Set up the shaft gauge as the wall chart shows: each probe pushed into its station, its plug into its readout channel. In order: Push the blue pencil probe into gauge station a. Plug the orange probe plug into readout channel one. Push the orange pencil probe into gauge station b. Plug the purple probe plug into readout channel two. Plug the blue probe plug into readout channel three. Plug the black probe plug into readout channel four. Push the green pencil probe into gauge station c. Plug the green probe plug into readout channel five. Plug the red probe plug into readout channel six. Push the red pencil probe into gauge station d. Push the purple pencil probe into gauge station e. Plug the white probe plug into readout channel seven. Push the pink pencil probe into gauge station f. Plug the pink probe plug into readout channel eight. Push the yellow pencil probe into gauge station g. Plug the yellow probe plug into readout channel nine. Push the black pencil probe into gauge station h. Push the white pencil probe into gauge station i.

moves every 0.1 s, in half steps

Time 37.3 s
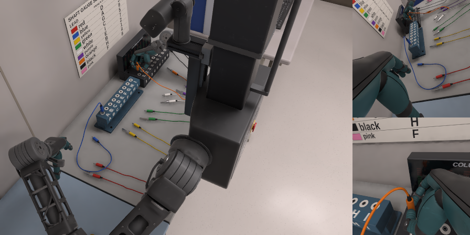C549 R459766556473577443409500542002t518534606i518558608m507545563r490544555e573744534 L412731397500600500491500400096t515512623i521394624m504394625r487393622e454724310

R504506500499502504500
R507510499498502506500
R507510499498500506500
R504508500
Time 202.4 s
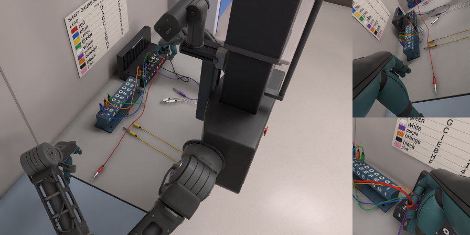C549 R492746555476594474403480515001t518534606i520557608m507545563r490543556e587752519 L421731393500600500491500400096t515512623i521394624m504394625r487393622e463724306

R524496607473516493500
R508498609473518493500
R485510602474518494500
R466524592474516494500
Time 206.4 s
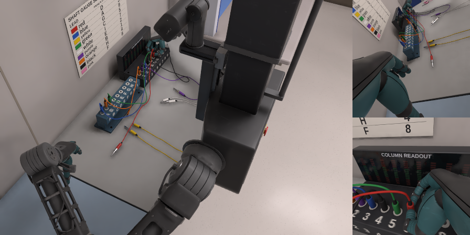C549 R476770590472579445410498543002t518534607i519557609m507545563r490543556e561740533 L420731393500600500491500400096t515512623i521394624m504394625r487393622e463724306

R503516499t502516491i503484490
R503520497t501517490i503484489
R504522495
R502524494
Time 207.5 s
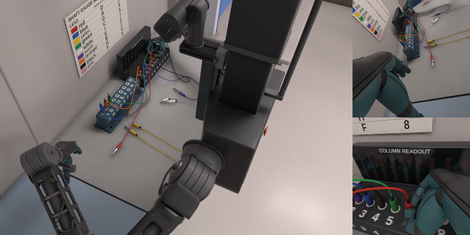C549 R477772590472579445410497543001t520534606i518556608m507545563r490543556e561741533 L420731393500600500491500400096t515512623i521394624m504394625r487393622e463724306

Rt500499500i500501500
Rt500496501i500503500
R500508494t500494502i499505500
Rt499492501i499510499m500499505r500500504
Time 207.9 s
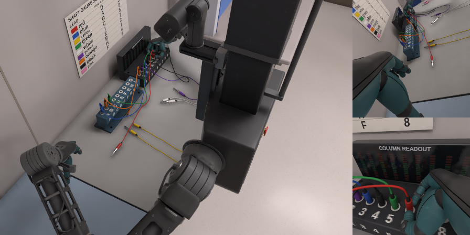C549 R477773590472579445410498543006t520530607i518560608m507545563r490543556e561741533 L421731393500600500491500400096t515512623i521394624m504394625r487393622e463724306

Rt498497499i499507499m500498507r500498505
Rm500499507r500498510
R501504498m499500506r500499509
R506494511i500500501r500500509
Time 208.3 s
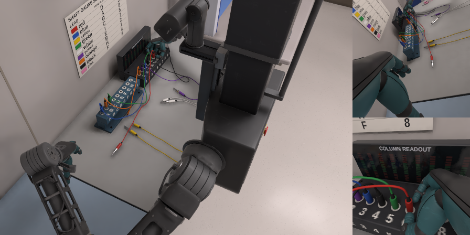C549 R477773590472579446410498543012t518527606i517566607m506543572r490540566e561741533 L421731393500600500491500400096t515512623i521394624m504394625r487393622e463724306

R515478523r500501506
R522456532500498500500m500500501
R527440535503492499500r500500498
R531436519503480497500r500500496
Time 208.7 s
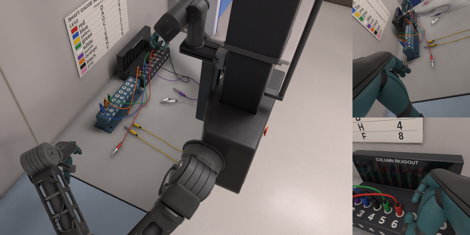C549 R482763597475580445408498539012t518528606i517567608m506543574r490541569e560735537 L421731393500600500491500400096t515512623i521394624m504394625r487393622e463724306

R529436503506472496500
R519460497505480498500
R507488499
hold
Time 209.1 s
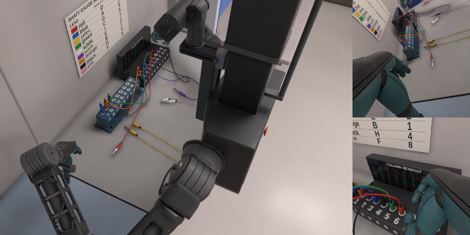C549 R486756596483582445404498528012t518527606i517567608m506543574r490541566e560729541 L421731393500600500491500400096t515512623i521394624m504394625r487393622e463724306

hold
hold
Re515492506
Re528484511
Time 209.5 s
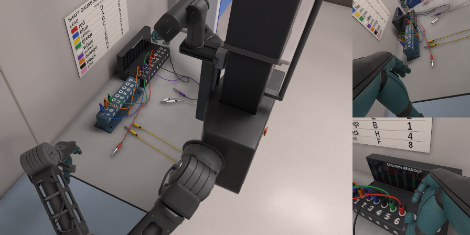C549 R486756596483582445404498528012t518527606i517567608m506543574r490541566e561729541 L420731393500600500491500400096t515512623i521394624m504394625r487393622e463724306

Re529478514
R500500500e527476513
R499502497e525476512
Re523476511
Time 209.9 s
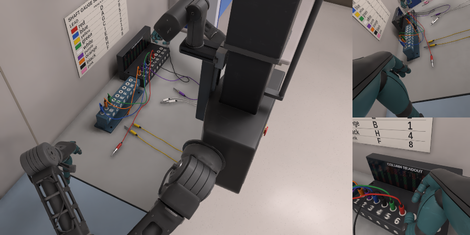C549 R486756596483582445404499528012t518527606i517567608m506543574r490541566e567723544 L421731393500600500491500400096t515512623i521394624m504394625r487393622e463724306

Re521474513
Re517474511
R502500501e513476510
Re509484506
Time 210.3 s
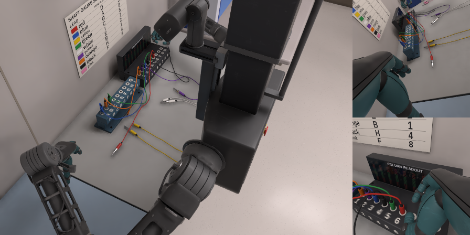C549 R486756596483582445404498528012t518527606i517567608m506543574r490541566e571718546 L421731393500600500491500400096t515512623i521394624m504394625r487393622e463724306

hold
hold
R507486514
R515470527
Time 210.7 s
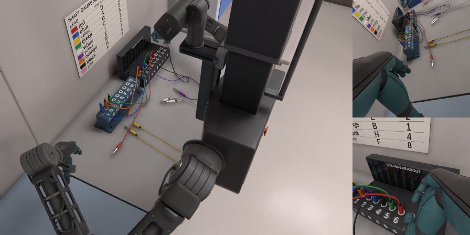C549 R487754598482582445404498528012t518527606i517567608m506543574r490541566e570717547 L421731393500600500491500400096t515512623i521394624m504394625r487393622e463724306

R526452536501496498500
R538444530503488499500
R545440507507478499500
R547444480510468497500
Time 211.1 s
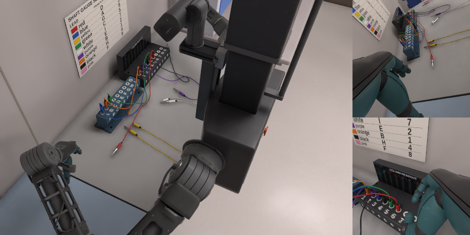C549 R496742602490584446401498516012t518527606i517567608m506543574r490541566e567710549 L420731393500600500491500400096t515512623i521394624m504394625r487393622e463724306

R531458450510464497500
R505474429509464499500
R484490416509462499500
R471498415510462502500e513504499
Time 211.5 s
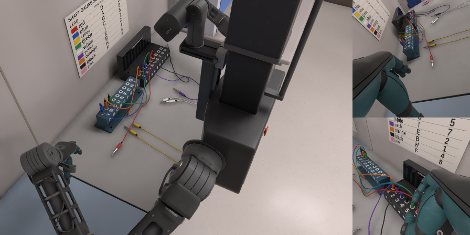C549 R496737586505588453401499488012t518527606i517567608m506543574r490541566e575710549 L421731393500600500491500400096t515512623i521394624m504394625r487393622e463724306

R466500418509464504500e504504500
R468500418510464502500
R467502416509464504500
R467502416509464506500
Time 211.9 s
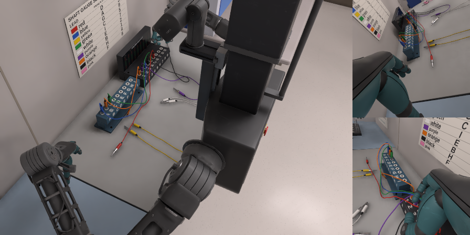C549 R490737571513591462407499465012t518527606i517567608m506543574r490541566e575711548 L421731393500600500491500400096t515512623i521394624m504394625r487393622e463724306

R468502418509462506500
R468500418509464506500
R468500418509464506500
R468502418507464505500
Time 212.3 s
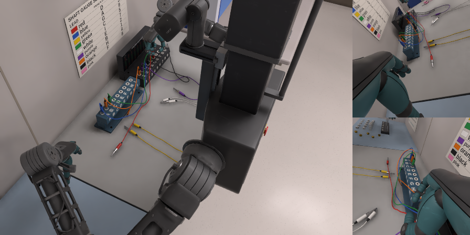C549 R483738553519595473420499440012t518527606i517567608m506543574r490541566e570715547 L421731393500600500491500400096t515512623i521394624m504394625r487393622e463724306

R468502418506464507500
R469500416507464509500e465512495
R471500417507464509500
R472500420505464509500
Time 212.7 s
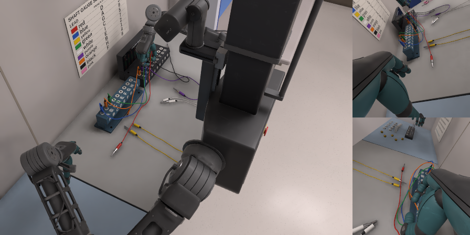C549 R476738533519597486443499418012t518527606i517567608m506543574r490541566e562718546 L421731393500600500491500400096t515512623i521394624m504394625r487393622e463724306

R470502419505464509500
R470502419504464510500
R470500419504464510500
R470500419503464510500
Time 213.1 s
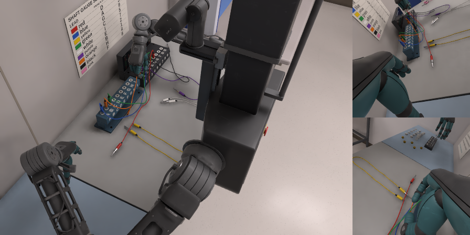C549 R469739515515599494467499405012t518527606i517567608m506543574r490541566e550722542 L421731393500600500491500400096t515512623i521394624m504394625r487393622e463724306

R470502419503464510500
R472502420502464512500
R472502420500464511500e449494482
R472502420500464511500e450484484
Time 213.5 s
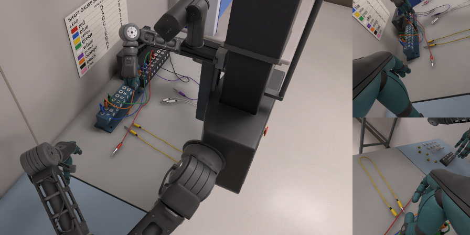C549 R463739500509600498491499400012t518527606i517567608m506543574r490541566e538724537 L421731393500600500491500400096t515512623i521394624m504394625r487393622e463724306

R471500422500464511500e445492476
R472502420500464511500e442502466
R470504419497464512500e442502462
R468508423496464511500e445484470
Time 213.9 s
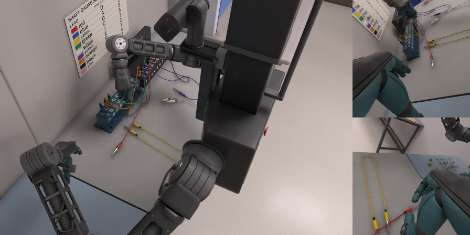C549 R456740482500600499519499402012t518527606i517567608m506543574r490541566e526723531 L421731393500600500491500400096t515512623i521394624m504394625r487393622e463724306

R467516427496464511500e447486466
R465524430496464511500e449498456
R464536434496464511500
R463544442496464511500
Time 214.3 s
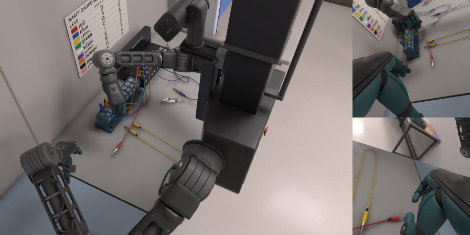C549 R448745466493600495545499411012t518527606i517567608m506543574r490541566e515721521 L421731393500600500491500400096t515512623i521394624m504394625r487393622e463724306

R466556450494464509500
R471564458494464509500
R480574470494464510500e477504467
R487578480493464508500e481488482
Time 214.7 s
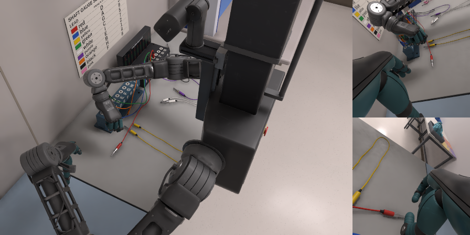C549 R441762456488598487571499429012t518527606i517567608m506543574r490541566e507723511 L421731393500600500491500400096t515512623i521394624m504394625r487393622e463724306

R492574488493468508500e483490484
R492564493493472506500e488500480
R496550494494478504500
R498536495497484503500
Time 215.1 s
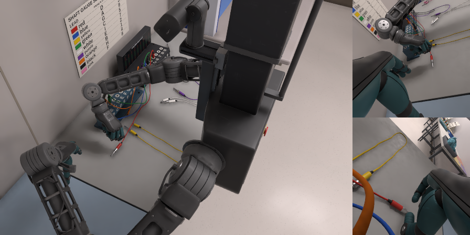C549 R440774454487597481582499443012t518527606i517567608m506543574r490541566e504723507 L421731393500600500491500400096t515512623i521394624m504394625r487393622e463724306

R498520499499492502500
R500506500499498502500
hold
R500498500500500500500
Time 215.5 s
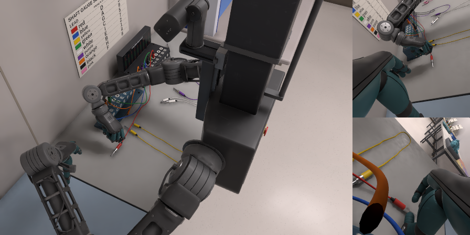C549 R440776454487597479584500446012t518527606i517567608m506543574r490541566e504724506 L421731393500600500491500400096t515512623i521394624m504394625r487393622e463724306

hold
R500500500
R503502499500506500500
R506502496500514500500t499500500
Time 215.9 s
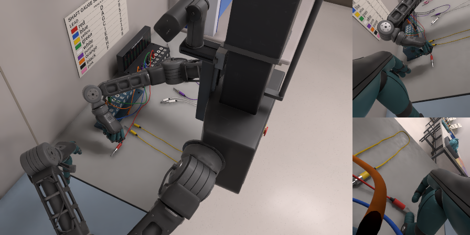C549 R440776454486597480583500444012t518527606i517567608m506543574r490541566e505724506 L421731393500600500491500400096t515512623i521394624m504394625r487393622e463724306

R509502495500520500500
R509504493500524500500t500499500i500500499
R512506492500530500500t500499500
R513506490500534500500i500501500
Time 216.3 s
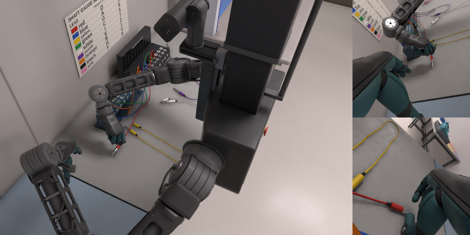C549 R442777452483597483569500428013t517527606i517567607m506543574r490541566e509727511 L421731393500600500491500400096t515512623i521394624m504394625r487393622e463724306

R513508490500532500500
R510512491497530501500
R509530493497520501500e521514513
R509546495
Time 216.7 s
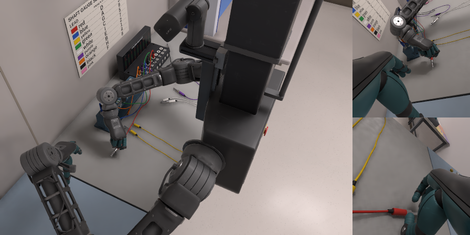C549 R444781451480597486556500417013t517527606i517567608m506543574r490541566e515731515 L421731393500600500491500400096t515512623i521394624m504394625r487393622e463724306

R503542497500500500500
R501532498
R500518500
hold
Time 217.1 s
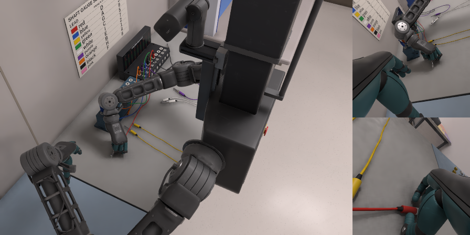C549 R444788450480597486556499417013t517527606i517567608m506543574r490541566e516733514 L421731393500600500491500400096t515512623i521394624m504394625r487393622e463724306

hold
Rt500505500i500495500
hold
Ri500495500
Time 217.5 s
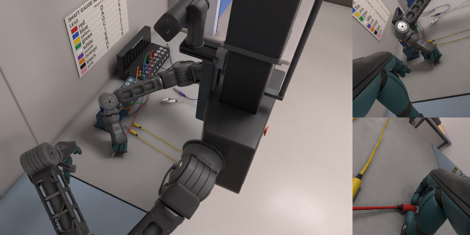C549 R444788450480597486556500417007t517531606i518564608m506543574r490541566e516733514 L421731393500600500491500400096t515512623i521394624m504394625r487393622e463724306

Ri501495500
Rt500501500i501495500
Rt500502500i501494499
Rt500499500i500498499
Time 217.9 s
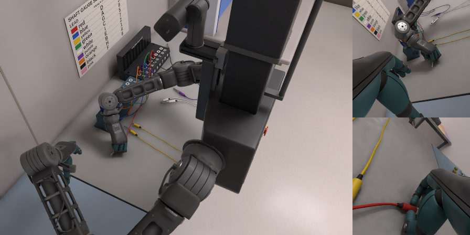C549 R444788450480597486556500417003t517532606i519558608m506543574r490541566e516733514 L421731393500600500491500400096t515512623i521394624m504394625r487393622e463724306

Rt501503498i501497497m500500499r500500498
Rt501507496i501494496m500500497r500500497
Rt501508496i501493496
Rt501508497i501492497m500500497r500500497
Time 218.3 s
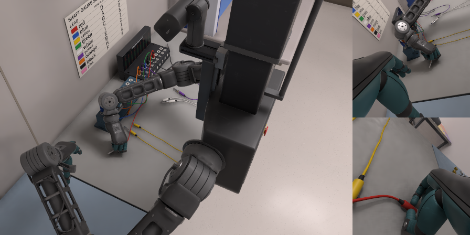C549 R444788450480597486556500417002t518534606i519558607m506543571r490541563e516733514 L421731393500600500491500400096t515512623i521394624m504394625r487393622e463724306

Rm500500497r500500497
Rt501509496i502491496m500500497
Rm500500497r500501497
hold
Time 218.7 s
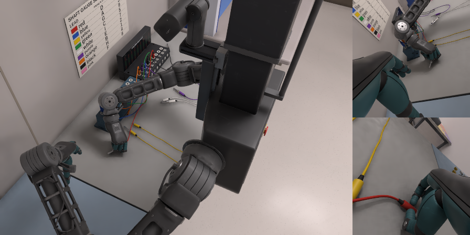C549 R444788450480597486556500417001t518534606i519557608m506543567r490541559e516733514 L421731393500600500491500400096t515512623i521394624m504394625r487393622e463724306

R500500500m500500497r500501497
R506496502500506500500
R512490503499512502500
R516492504499522504500t500509495m500501498r500501498
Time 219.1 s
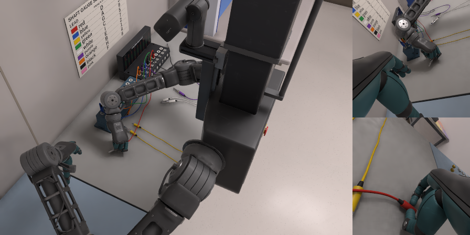C549 R445787451479597487552500415001t519534606i520557608m506543565r490542557e518734516 L421731393500600500491500400096t515512623i521394624m504394625r487393622e463724306

R517496505498532506500
R522500504498536506500
R522500504498536506500
R520498504498536506500
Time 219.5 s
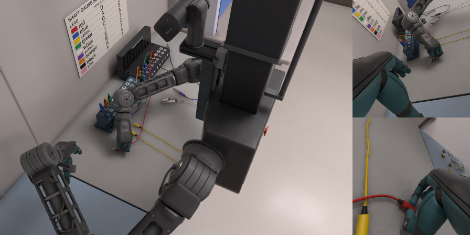C549 R450786452472596493525501403001t518534606i520557608m506544563r490543556e528736523 L421731393500600500491500400096t515512623i521394624m504394625r487393622e463724306

R520498504498536506500
R519500506497536507500
R519500506497534507500e543500526
R517506505499526504500
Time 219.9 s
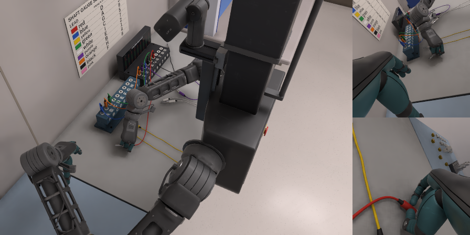C549 R454786454467594500499500400001t518534606i520557608m506544563r490543556e539737529 L421731393500600500491500400096t515512623i521394624m504394625r487393622e463724306

R512510503499516502500t500507497i500494497m500501500
R506508500t500502499i500498499m500501500
Rt500499500i500501500m500499500
Rt500496501i500503500m500499500
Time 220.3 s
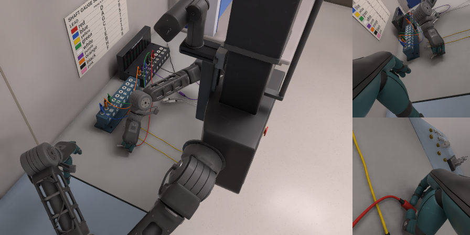C549 R455787454466594501494499400002t518534606i519558608m506545563r490543556e542738530 L421731393500600500491500400096t515512623i521394624m504394625r487393622e463724306

Rt500494501i500506500
Rt500493500i499508500m500499505r500498504
Rm500500506r500499505
Rt500500499i499503500m500501507r500499505
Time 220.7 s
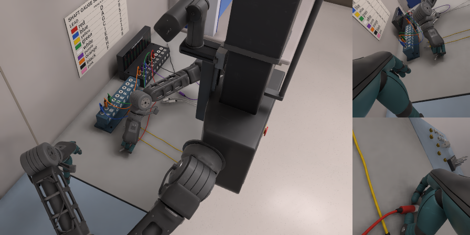C549 R455787454466594501495499400014t518526606i518566608m506544568r490542560e542738530 L421731393500600500491500400096t515512623i521394624m504394625r487393622e463724306

R500496500m500500506r500499506
R500482500m500500505
R500468500501500503500r500499504
R499468502501498509500
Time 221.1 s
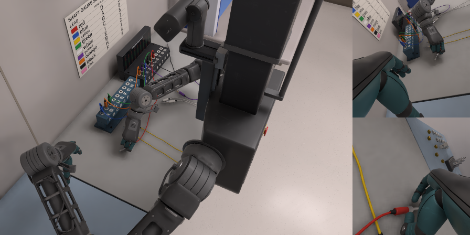C549 R455783454464593502495500400012t518528606i518566608m506544574r490540566e541737530 L421731393500600500491500400096t515512623i521394624m504394625r487393622e463724306

R500478500500494517500
R503486499497490525500
R503490499497488529500
R502490501498488532500t499500501
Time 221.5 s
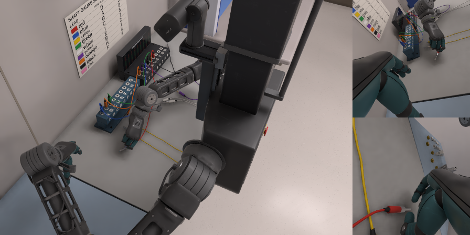C549 R455779454447585497503498400012t518528606i518566608m506544574r490540566e546736533 L421731393500600500491500400096t515512623i521394624m504394625r487393622e463724306

R500490500498488532500
R500490500497488529500
R502492501497488529500
R500492500498488527500
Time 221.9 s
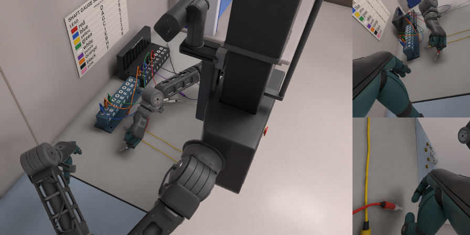C549 R454777454432573492511499401012t517528607i518566608m506544574r490540566e553736535 L421731393500600500491500400096t515512623i521394624m504394625r487393622e463724306

R500494500497490523500
R500496500499494519500
R500496500499496513500
hold
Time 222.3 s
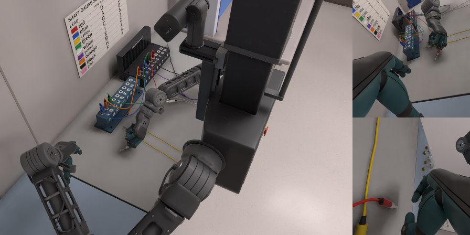C549 R454775454423562487517500401012t517528607i518566608m506544574r490540566e557736536 L421731393500600500491500400096t515512623i521394624m504394625r487393622e463724306

hold
hold
Re507512492
Re517534479
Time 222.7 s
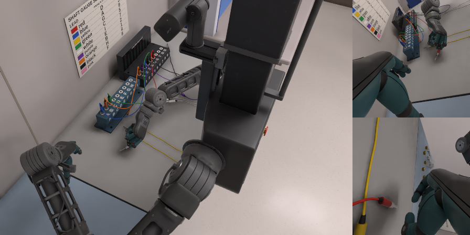C549 R454775454423562487517500401012t517528607i518566608m506544574r490540566e557737535 L421731393500600500491500400096t515512623i521394624m504394625r487393622e463724306

R501500498499500502500e524548467
Re526554457
R498498499e524554451
Re521554446
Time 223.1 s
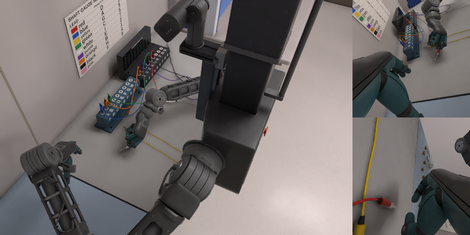C549 R454775454422562486517499401012t517528607i518566608m506544574r490540566e563748526 L421731393500600500491500400096t515512623i521394624m504394625r487393622e463724306

Re522552440
R500500500e520550435
R499500502e515548429
R497498501e513546423
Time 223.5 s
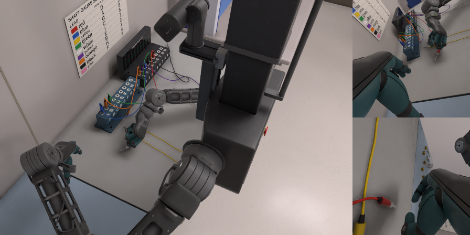C549 R454775454422562486517499401012t517528607i518566608m506544574r490540566e567759512 L421731393500600500491500400096t515512623i521394624m504394625r487393622e463724306

Re509542418
Re507538412
Re504534409
R497498501e500526409
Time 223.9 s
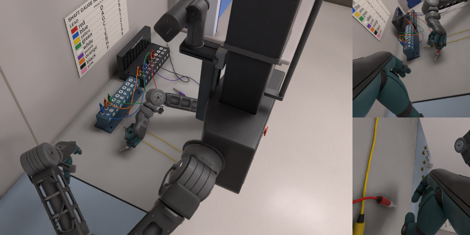C549 R454775454422562486517499401012t517528607i518566608m506544574r490540566e569768493 L421731393500600500491500400096t515512623i521394624m504394625r487393622e463724306

R497498501e498516435
R500500500e498506471
hold
hold
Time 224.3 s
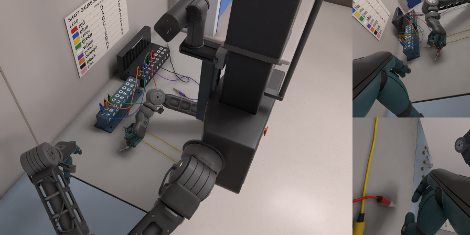C549 R454775454423562486517499401012t517528607i518566608m506544574r490540566e568770485 L421731393500600500491500400096t515512623i521394624m504394625r487393622e463724306

hold
R500504500502494501500
R502508501502486501500
R501510503500482500500
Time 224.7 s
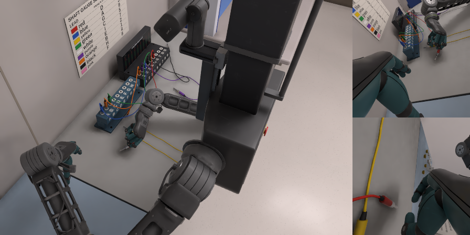C549 R454776454423562482523500403012t517528607i518566608m506544574r490540566e567769487 L421731393500600500491500400096t515512623i521394624m504394625r487393622e463724306

R501510503500480500500
R502512501500476500500
R504516501500472500500
R503516503500470500500
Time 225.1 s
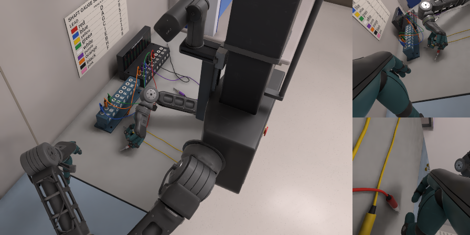C549 R455779454428561467541500409012t517528607i518566608m506544574r490540566e563768491 L421731393500600500491500400096t515512623i521394624m504394625r487393622e463724306

R501514503500472500500
R499514502500474500500
R502516501500478500500
R502522501502486501500
